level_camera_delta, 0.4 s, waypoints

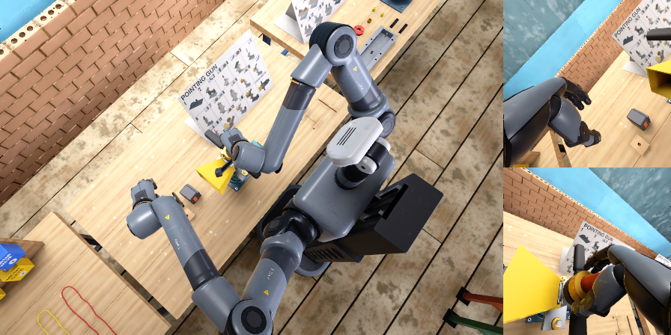R -69 983 361, 0 100 0, -42 0 91, 64, tips 17 7 123, 27 86 125, 6 87 125, -13 40 66. L -304 969 197, 1 100 1, 51 0 -86, 53, tips 16 -12 124, 27 -81 125, 6 -81 125, -13 -40 66. Base. Camera 1302, 0 96 29, 100 0 0

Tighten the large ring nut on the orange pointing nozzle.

R501500500499436501501t500499500i500501500m500500500r500500500 L500500500500500500501t500500500i500500500m500500500r500500499 B500500500
